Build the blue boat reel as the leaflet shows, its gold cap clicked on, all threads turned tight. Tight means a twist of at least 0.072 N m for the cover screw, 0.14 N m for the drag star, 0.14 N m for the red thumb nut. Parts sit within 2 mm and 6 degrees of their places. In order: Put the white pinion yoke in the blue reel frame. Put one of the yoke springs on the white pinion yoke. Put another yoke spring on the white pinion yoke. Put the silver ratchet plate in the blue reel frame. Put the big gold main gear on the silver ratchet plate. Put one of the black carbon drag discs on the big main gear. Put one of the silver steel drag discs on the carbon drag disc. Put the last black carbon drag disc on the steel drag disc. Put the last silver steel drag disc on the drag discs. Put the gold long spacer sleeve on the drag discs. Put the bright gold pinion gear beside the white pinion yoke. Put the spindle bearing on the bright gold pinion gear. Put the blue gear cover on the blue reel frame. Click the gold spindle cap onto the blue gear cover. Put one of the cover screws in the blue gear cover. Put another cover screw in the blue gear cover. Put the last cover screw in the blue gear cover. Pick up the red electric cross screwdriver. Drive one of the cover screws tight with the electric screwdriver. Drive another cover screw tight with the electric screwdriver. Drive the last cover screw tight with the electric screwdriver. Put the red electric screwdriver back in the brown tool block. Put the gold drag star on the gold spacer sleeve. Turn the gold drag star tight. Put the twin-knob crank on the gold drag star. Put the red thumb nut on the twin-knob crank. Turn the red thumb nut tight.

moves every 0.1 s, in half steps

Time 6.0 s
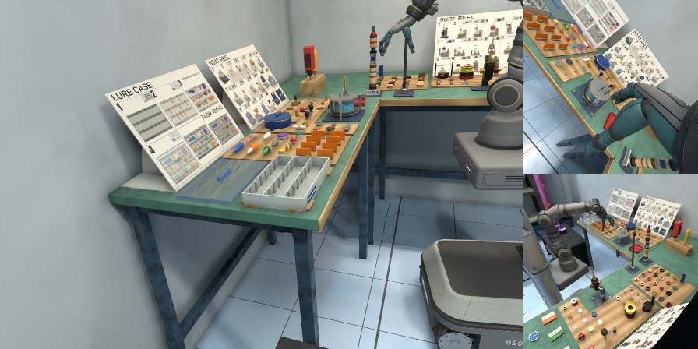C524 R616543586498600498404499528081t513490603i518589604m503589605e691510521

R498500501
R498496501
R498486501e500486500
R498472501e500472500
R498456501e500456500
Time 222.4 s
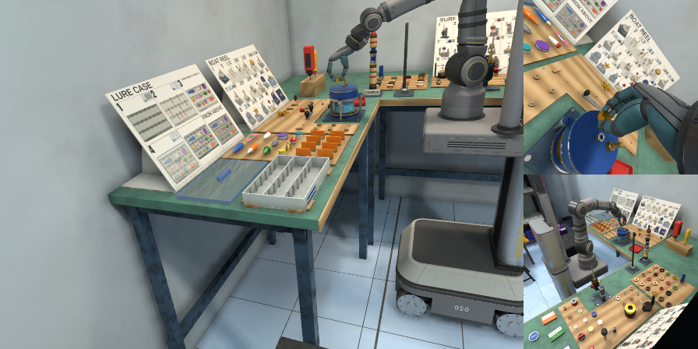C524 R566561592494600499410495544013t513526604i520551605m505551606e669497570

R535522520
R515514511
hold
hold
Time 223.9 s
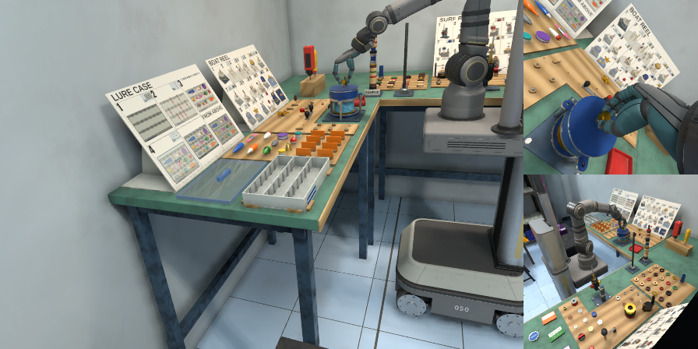C524 R570564594494600499410495544013t513526604i520551605m505551606e672498570

hold
R499504503
R499504503
hold
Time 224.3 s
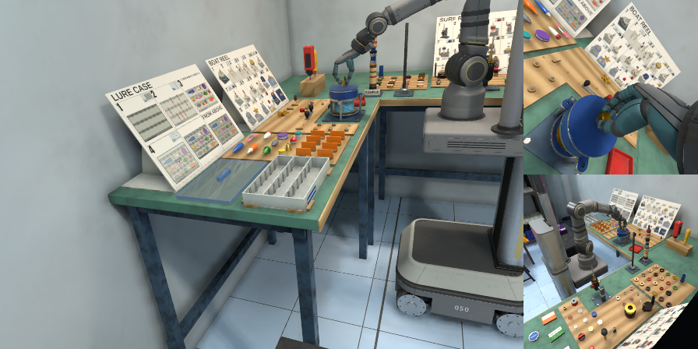C524 R570565595494600499410495544013t513526604i520551605m505551606e672498570

R498504501
R500504500
R500504500
R501504502
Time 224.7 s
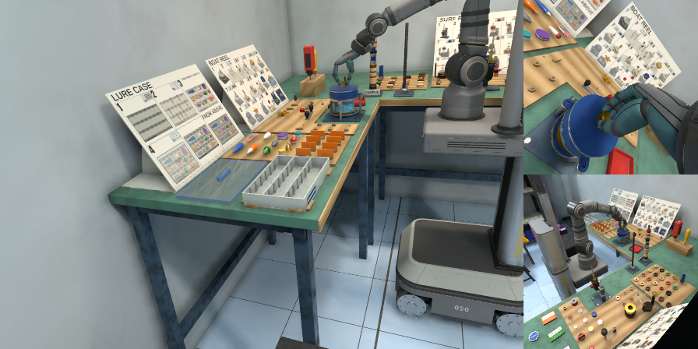C524 R570565595494600499410495544013t513526604i520551605m505551606e672498570

R499504503
hold
R498500501
hold
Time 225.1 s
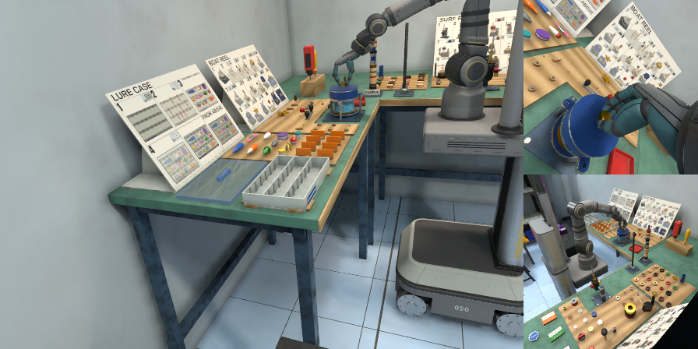C524 R570566595494600499410495544013t513525604i520551605m505551606e672498570

hold
hold
hold
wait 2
R499498503500502500500
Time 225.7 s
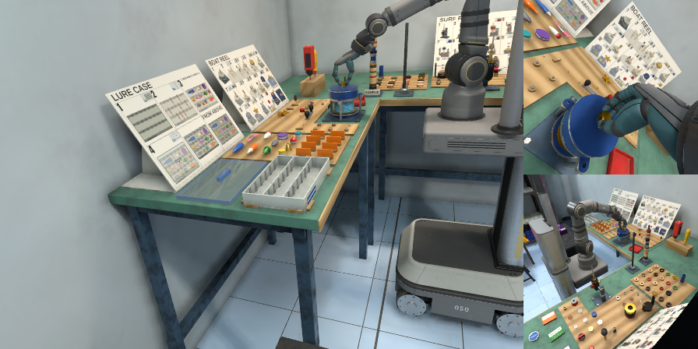C524 R570565595494600499410495544013t513525604i520551605m505551606e671498570

R501500504
hold
hold
R499502503
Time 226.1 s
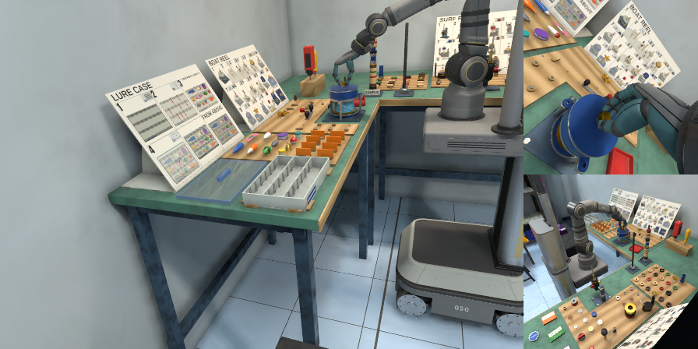C524 R570565595494600499411495545013t513525604i520551605m505551606e672498570

R497502502
R497502499
hold
R501502497
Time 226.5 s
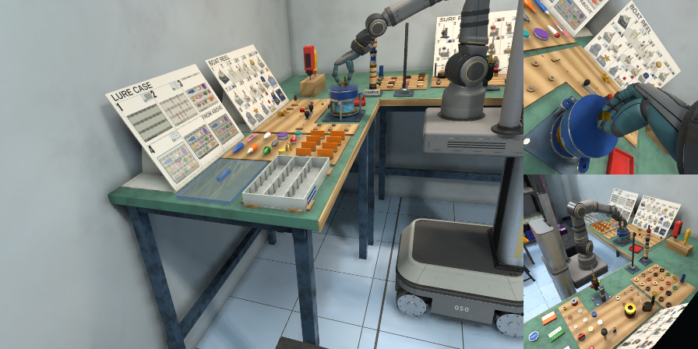C524 R570566595494600499411495545013t513525604i520551605m505551606e671498570

hold
R503502501
hold
R502502503
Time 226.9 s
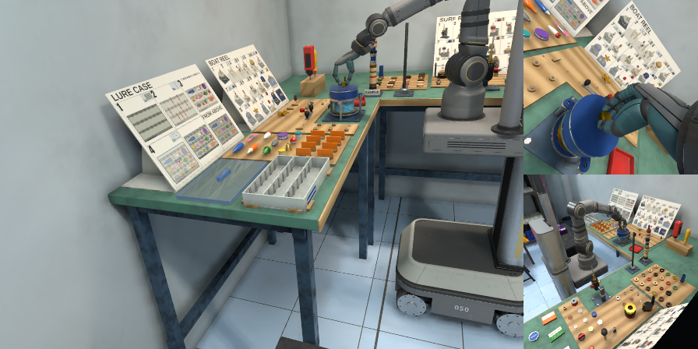C524 R570566595494600499411495545013t513525604i520551605m505551605e672498570

R501502504
hold
R498504504
R498504501
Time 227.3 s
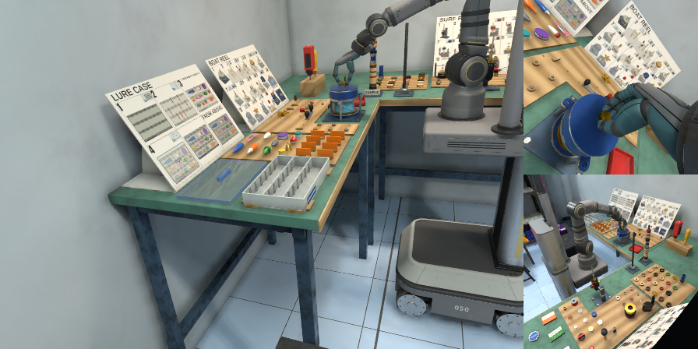C524 R570566595494600499411495545013t513525604i520551605m505550605e672498570

hold
R498504501
hold
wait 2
R498500501
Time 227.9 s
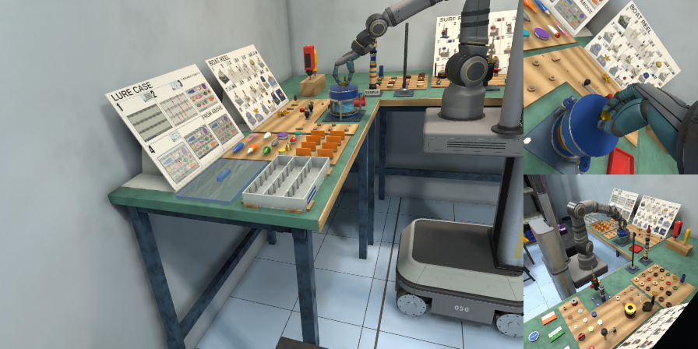C524 R570566595494600499411495545013t513525604i520551605m505550605e671498570

R498496501
hold
hold
Rt499509498i499496499m500494498
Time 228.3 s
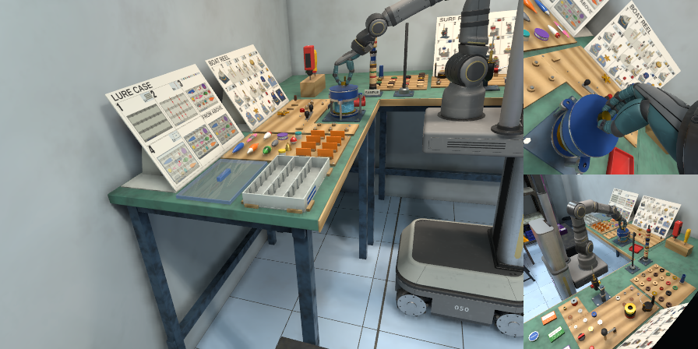C524 R570565595494600499411495545013t513525604i520551605m505550605e672498570

hold
hold
hold
hold
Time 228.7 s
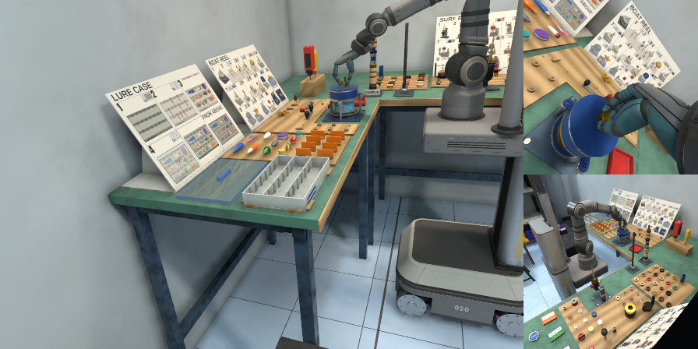C524 R570565595494600499411495545014t513524605i520551605m505551606e672498570

R499500503
R501502504
R499502506
R498502504
R496502501
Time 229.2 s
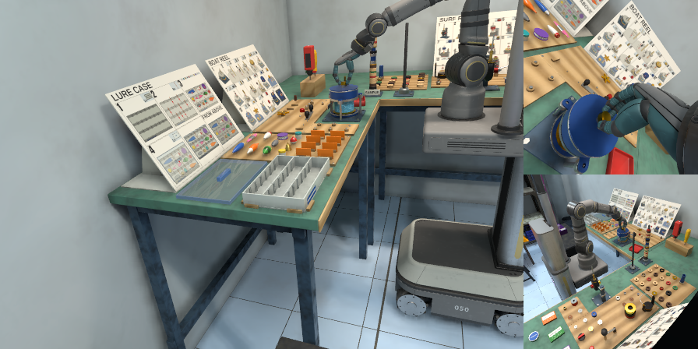C524 R570565595494600499411495545014t513524605i520551605m505551606e671498570

hold
R498502497
R501502497t500511497
R503502498
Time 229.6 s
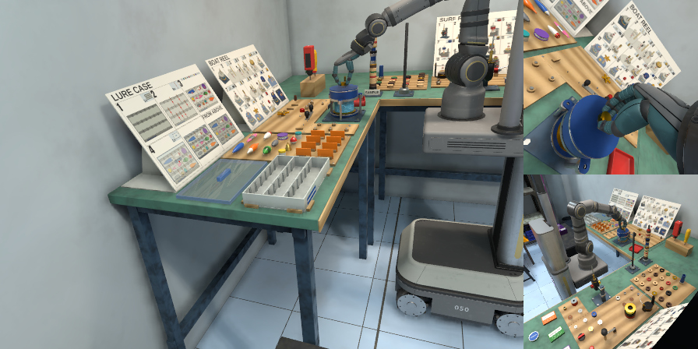C524 R570566595494600499411495545014t512524605i520551605m505551606e671497570

R504502499
R504502502t501512496i499495498m500493497
R503502505t501513496
Rt501515495i499494497m500492496
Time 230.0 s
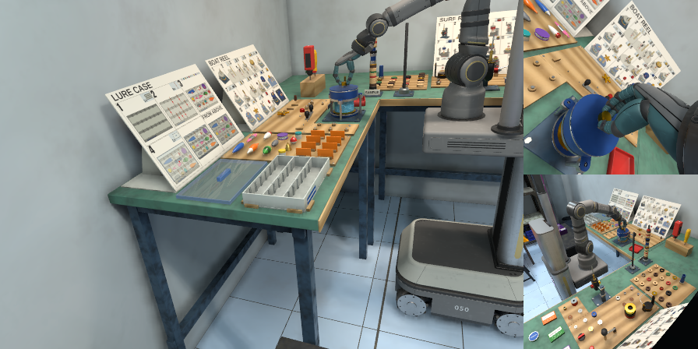C524 R570566595494600499411495545013t513525604i520551605m505550606e672498570

R499502506i499494498
hold
R496504501t501514496
hold
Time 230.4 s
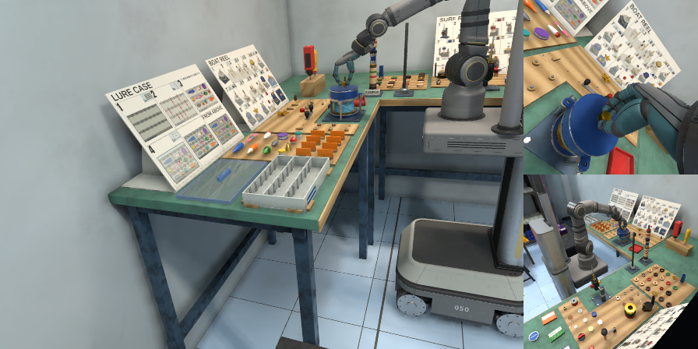C524 R570566595494600499411495545013t513525604i520551605m505550605e672498570

hold
hold
hold
hold
R498498501
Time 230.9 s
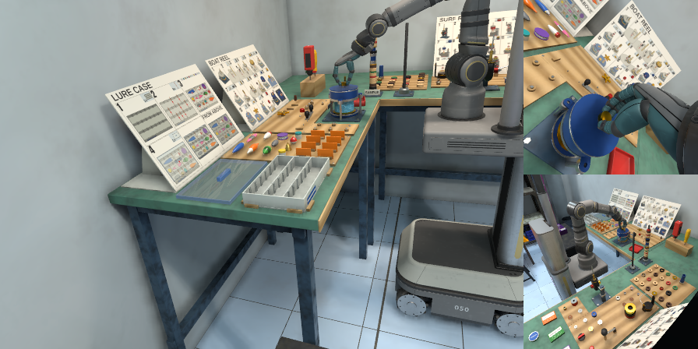C524 R570566595494600499411495545013t513525604i520550605m505550605e671498570

R498494501
hold
Rt501513497i499496499m500494498
Rt501511497i499497499m500495498
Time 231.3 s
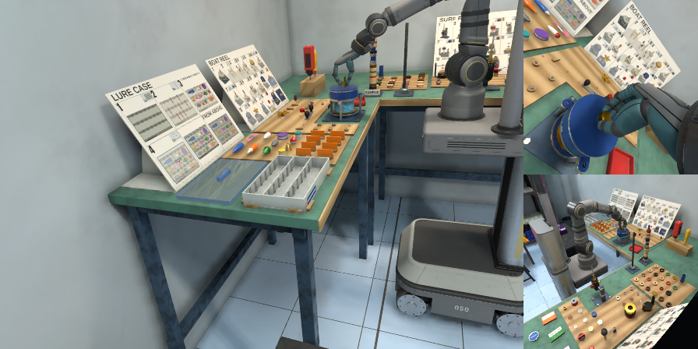C524 R570565595494600499411495545013t513525604i520550605m505550605e672498570

hold
Ri499496499m500494498
Rt501510497
hold
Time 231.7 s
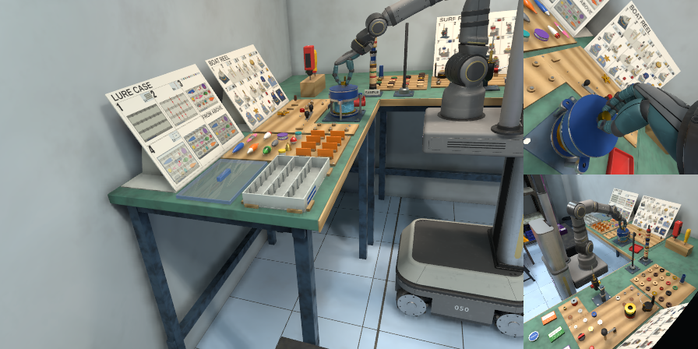C524 R570565595494600499411495545014t513525604i520551605m505551606e672498570

hold
R500502500
R499502503
R501504504t500511497i499495498m500493497
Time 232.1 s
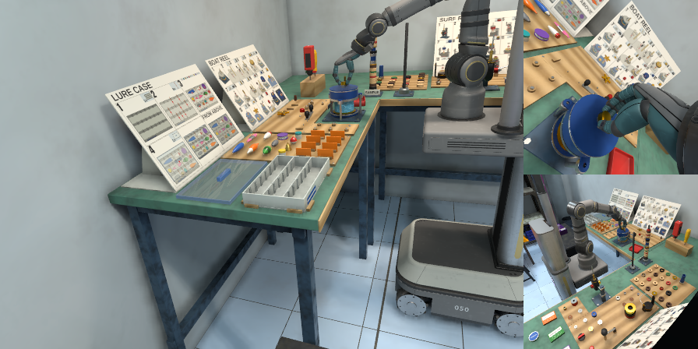C524 R570565595494600499411495545014t513525604i520551605m505551606e672498570

R499502506
R497502502t501512497
R496502501
R495500496
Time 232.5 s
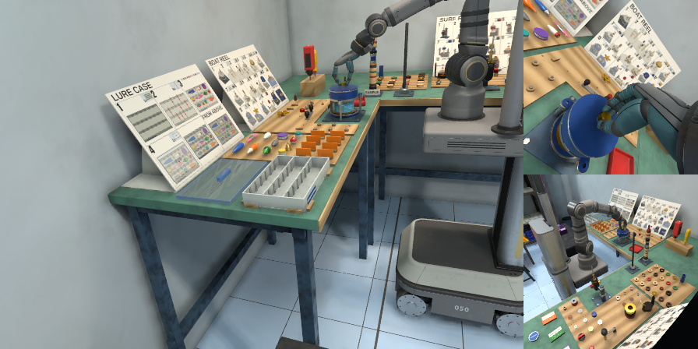C524 R570566595494600499411495545014t513525605i519551605m506551606e671498570

R497500495t501513496m499492497
R499500496
R503502498t501514496
R504500499
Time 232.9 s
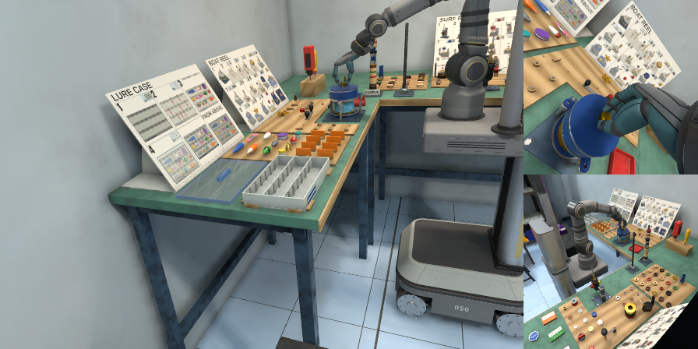C524 R570566594494600499411495545013t513525604i519551605m505551606e671497570

R506500501t501515495i499494498m500491496
R503500505
R502502506
R498502508
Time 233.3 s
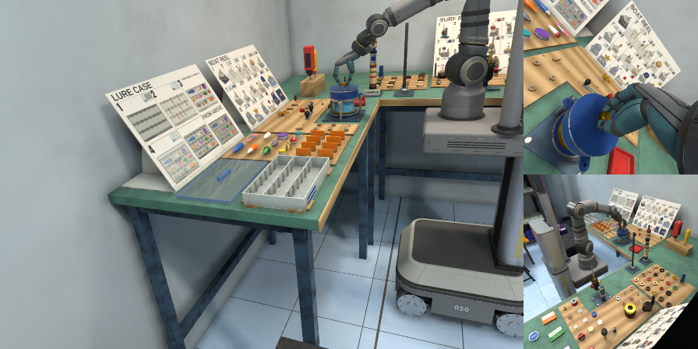C524 R570566595494600499411495545013t513525604i519551605m506551606e672498570

R496502505
R496504501
hold
hold
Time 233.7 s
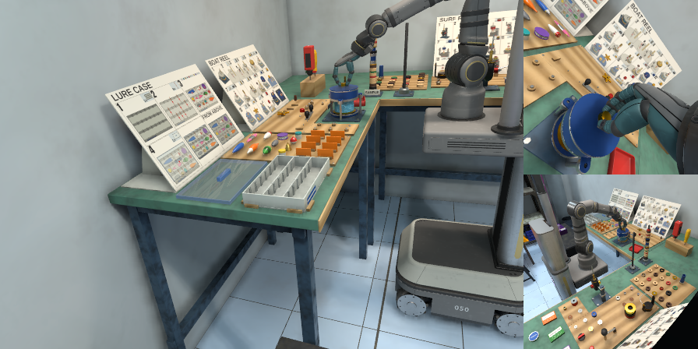C524 R570567595494600499411495545013t514525604i519551605m506551606e671497570

hold
hold
hold
hold
R499502498t500511497i500496499m499493497
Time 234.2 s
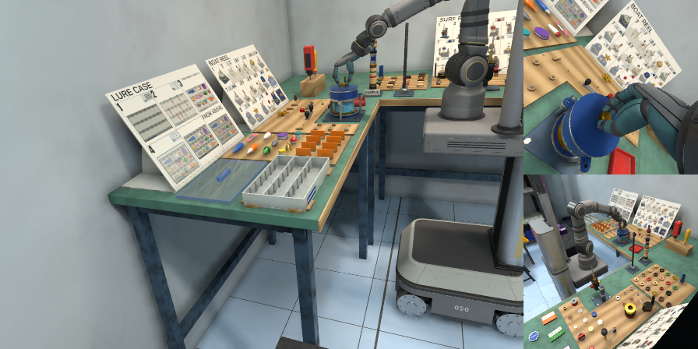C524 R570567595494600499411495545013t514525604i519551605m506551606e671497570

Rt500504499i500499500m500498499
Rt500499500i500501500m500501500
Rt500499500m500501500
Rt500498500i500502500m500502500
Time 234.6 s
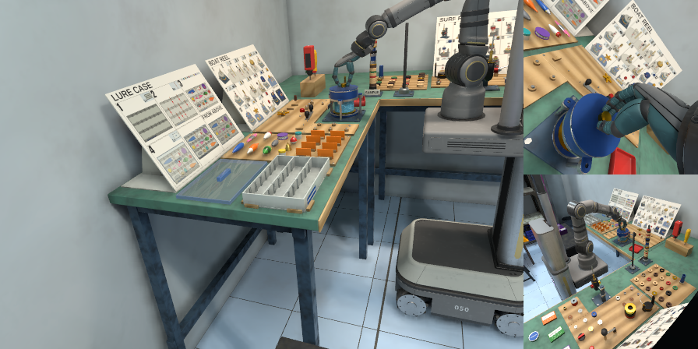C524 R570567595494600499411495545017t513523605i519552605m506553606e671497570

Rt500498500i500503500m500502500
R499500503t500495500i500505500m500506500
Rt500496500m500506499
Rt500498500i500503500
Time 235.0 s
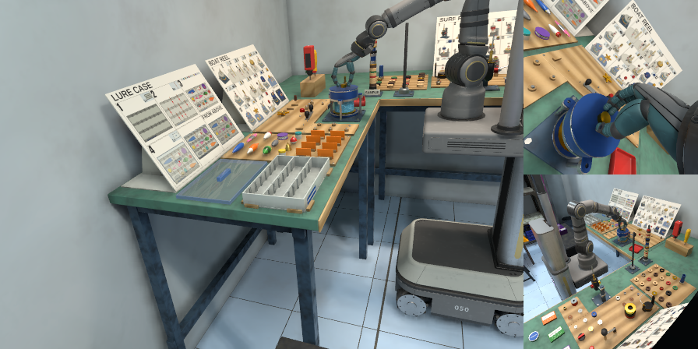C524 R570567595494600499411495545026t513519604i519557605m506558606e671497570

Ri500502500m500502499
hold
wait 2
R498486501498500497500
R498474501498500494500t500503500i500498500m500498500
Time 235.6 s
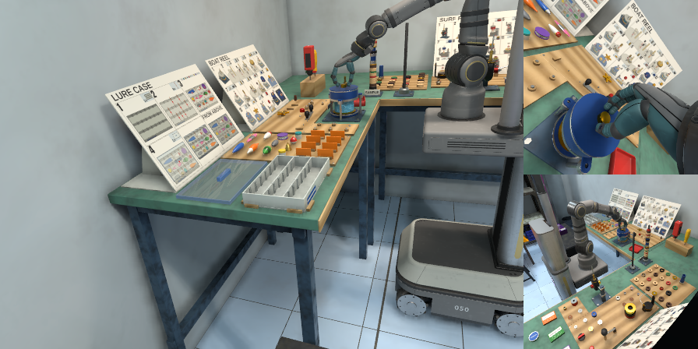C524 R570567595495600499411496545027t513519604i520558605m506559605e671497570

R499474503498500494500t500505500i500496500m500495500
Rt500505500
Rt499505500i500496500m500495500
Rt499504500i500496500m500495500
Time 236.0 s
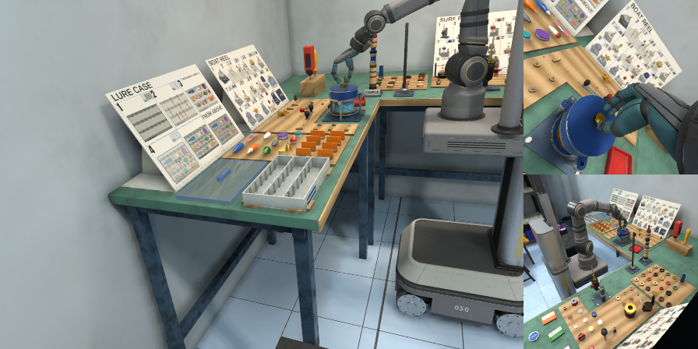C524 R570564595497600498411498545018t513524604i520554605m506554605e671497570

Rt500504500i500496500m500495500
Rt500504500i500496500m500495500
Rt500504500i500496500m500495500
Rt500505500i500496500m500495500
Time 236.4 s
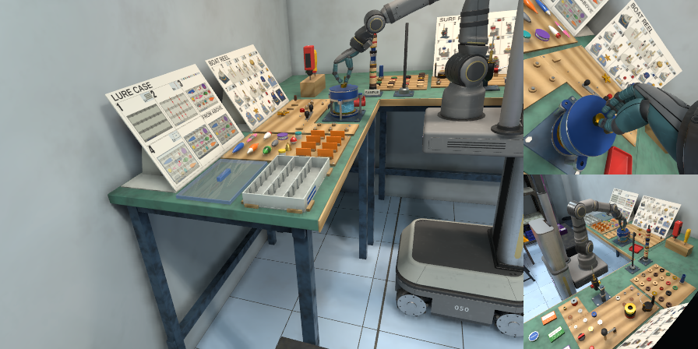C524 R570564595497600498411498545008t513529605i520550605m506548605e671497570

Rt500505500i500495500m500495500
Rt500505500i500495500m500495500
Rt500505500i500495500
Rt500504499i500498499m499498499
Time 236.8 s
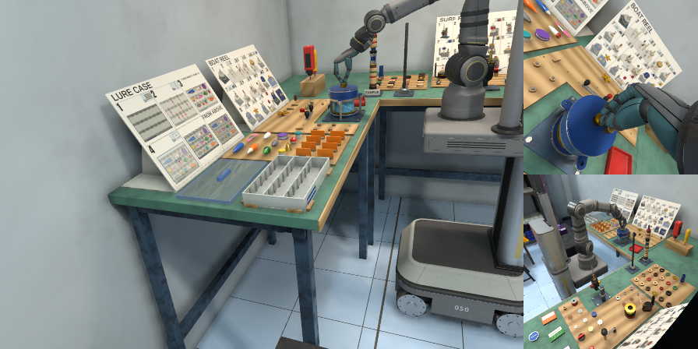C524 R570564595497600498411498545000t513534605i520545605m506543605e671497570

Rt501515494i499493497m499492496
Rt503527486i497487494m498486492
Rt505534478i495483491m498483489
Rt505531480i495484492
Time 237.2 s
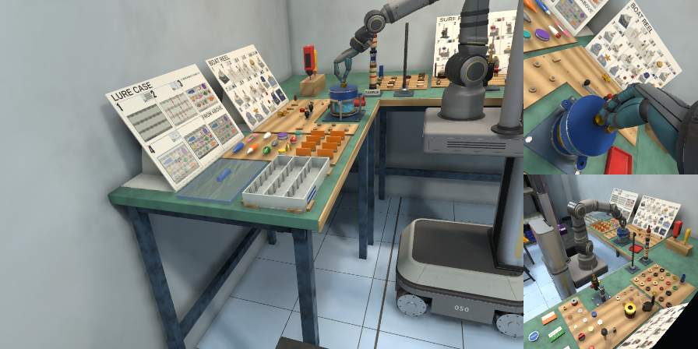C524 R570564595497600498411498545000t514542602i521540604m505540604e671497570

Rt504527482i494488493m498485490
Rt504520486m499491494
Rt504519487i496488494m499493496
R499502503i496489494
R499504503
R499508503i496489494
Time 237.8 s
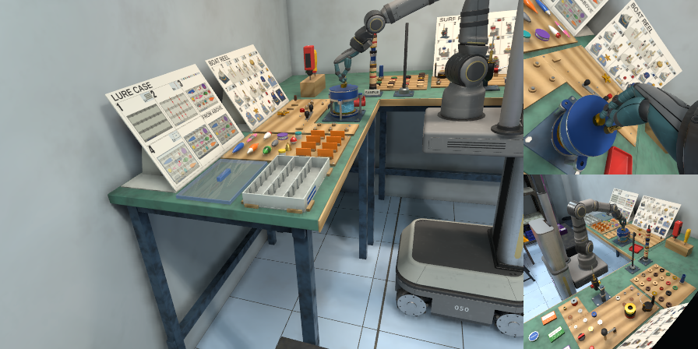C524 R570564595497600498411498545000t513549599i519538603m504533600e671497570

R500508500
R500510500
R500510500
R498510501
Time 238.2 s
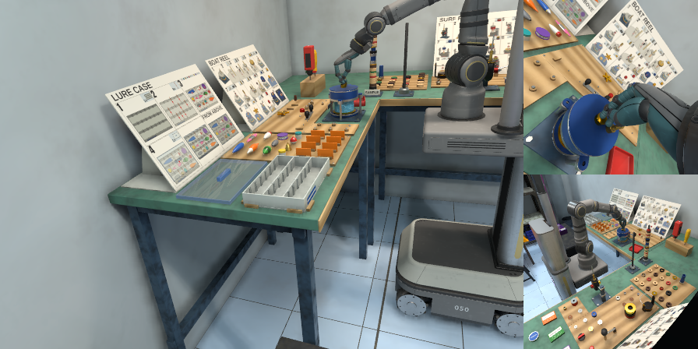C524 R570565595497600498411498545000t513549599i519538603m504533600e670497570

R499510503
hold
R501510502
hold
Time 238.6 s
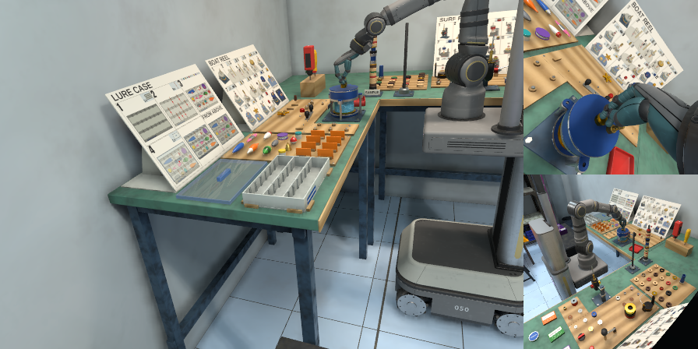C524 R570565595497600498411498545000t513549599i519537603m504533600e670497570

hold
hold
hold
R501500502
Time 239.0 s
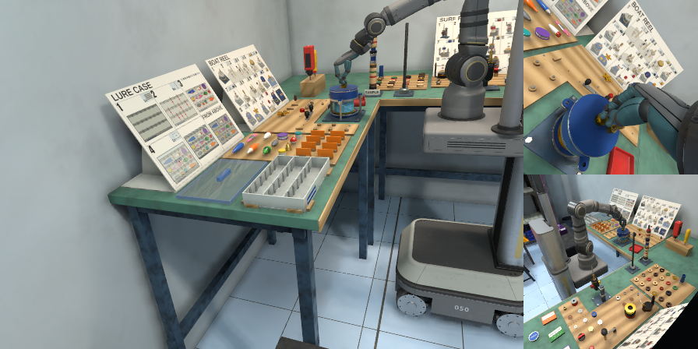C524 R570565595497600498411498545000t513549599i519537603m504533600e670497570

R501494502
R501492502
hold
R498494501
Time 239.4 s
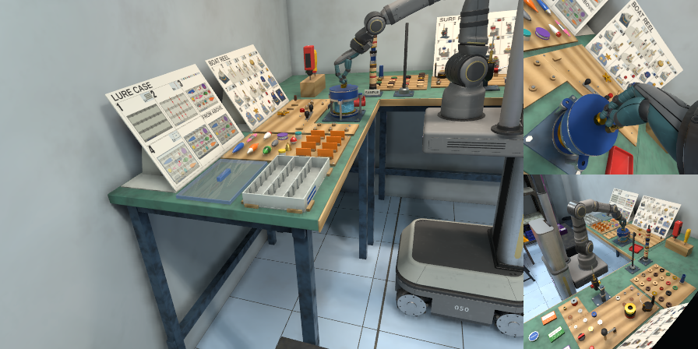C524 R570565595497600498411498545000t513549599i519538603m504533600e671498570

hold
hold
hold
R489482512
R473468528502500499500
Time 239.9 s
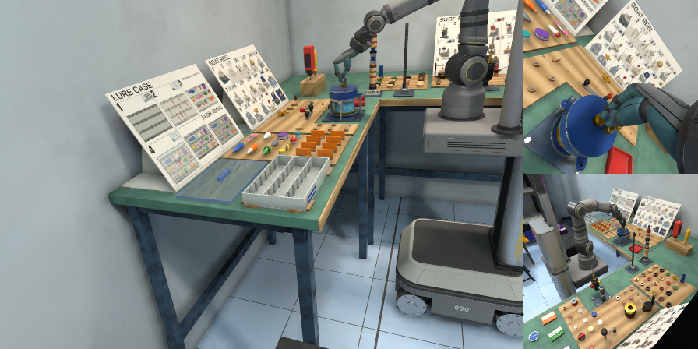C524 R569563596497600498411498545000t513549599i519538603m504533600e670497570

R450476554507500495500
R428500576511500495500
R416532589514500493500
R412556594515500494500
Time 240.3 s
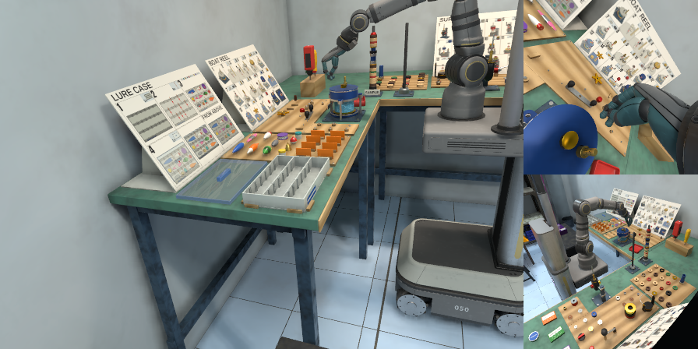C524 R559563606501600503411499545000t513549599i519538603m504533600e659498570

R412574591515500494500
R414586590515500494500
R416592586515500494500
R422594580517500496500
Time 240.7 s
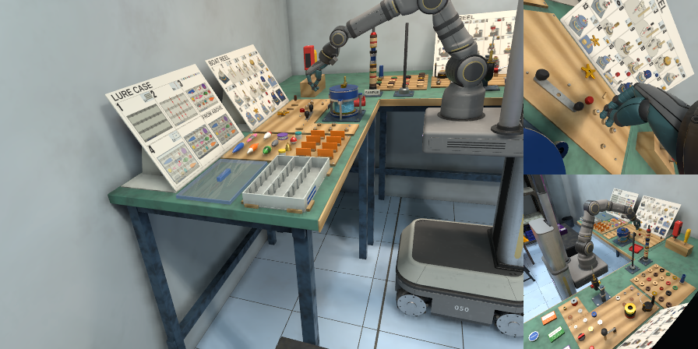C524 R546576620505599511411499545000t513549599i519538603m504533600e639505572

R434586567515500497500
R452574550
R471550532
hold
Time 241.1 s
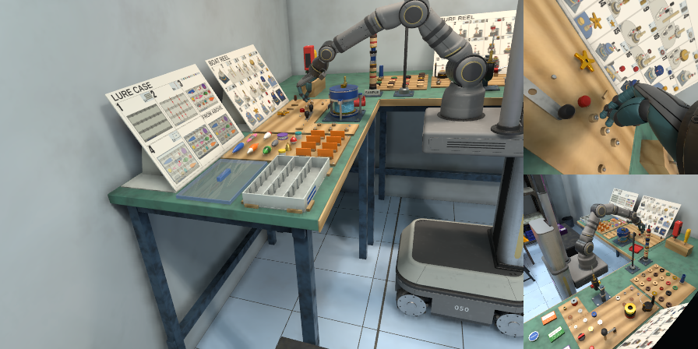C524 R538587628506598516411498545000t513549599i519538603m504533600e627514576

R496512508
hold
hold
R500500500
hold
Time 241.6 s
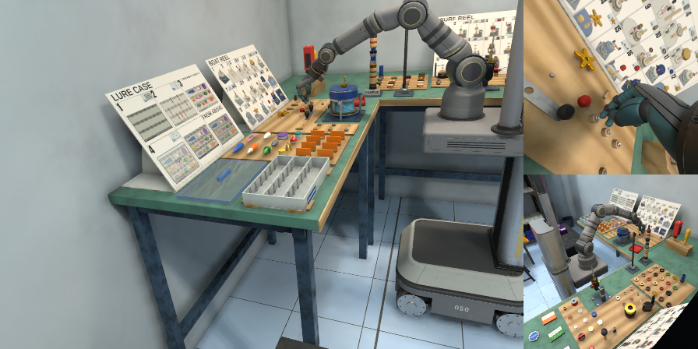C524 R538588628506598517411498545000t513549599i519538603m504533600e626515576

hold
hold
R502498499
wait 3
Rt503516489m499496497
Rt503512493i499497499
Rt500491504i500517505m499492485
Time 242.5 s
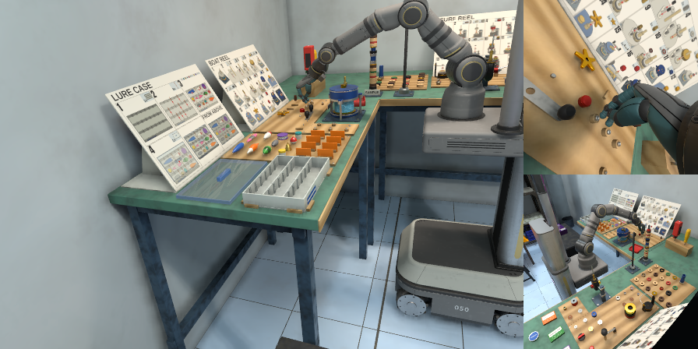C524 R538587628506598517411498545000t513549599i519538603m504533600e626514576

Rt497462508i497538504m499495474
Rt496445504i494543501m500501466
Rt499450502i494537498m501505475
Rt501469497i495521495m502508487
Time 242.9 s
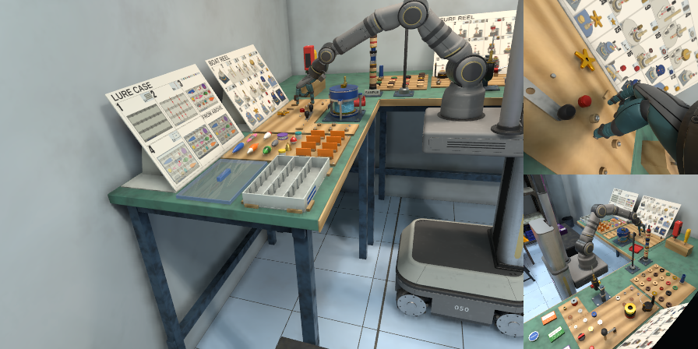C524 R538587628506598517411498545039t510504606i515580607m504532567e626514576

Rt502485497
hold
Rm500501499
Rt501505501i500497501
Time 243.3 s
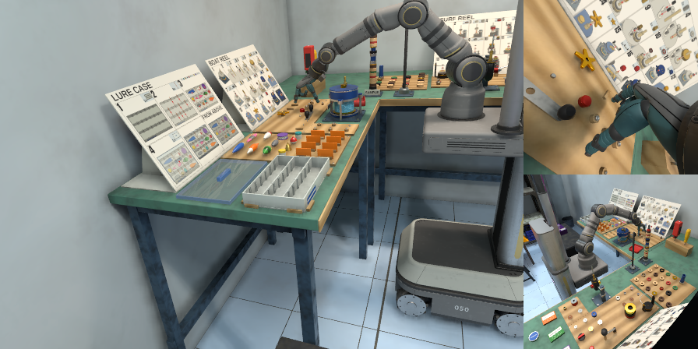C524 R538587628506598517411498545058t512490603i513586605m505536563e626514576

R499504503t501509499i500492496
R499506503t500512494i500488491
R499512506t500513488i500490488
R499514503500498500500t500511487i500491488
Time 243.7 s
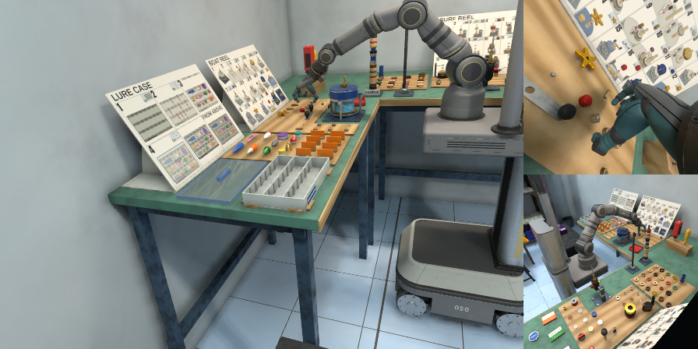C524 R538589628506598517411498545036t513505597i513572596m505536562e625515576

R499516503t500511491i500490493
R499516503t501511496i501490497
R499516503t501510499i501490500
R499516503t501510500i501495500
